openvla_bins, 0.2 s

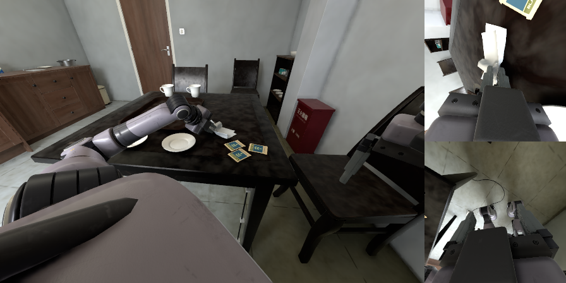R 289 87 241, 0 83 55, 62 43 -66, 94. L -5 -58 624, 47 23 85, -53 84 6, 14. Camera 1081, 0 -84 -55

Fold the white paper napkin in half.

128 128 128 128 128 128 255 127 128 126 128 128 128 37
